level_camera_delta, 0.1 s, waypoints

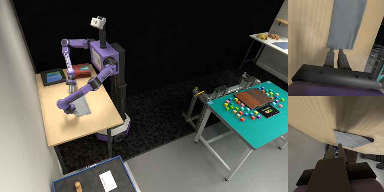R -656 1346 1566, 15 59 -79, 79 41 45, 16. L -539 1357 1278, 33 86 39, 78 -48 40, 16. Base. Camera 2219, 5 65 76, 100 -8 0

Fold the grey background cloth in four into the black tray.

R496487503510499497500 L499486498496500508500 B500500500
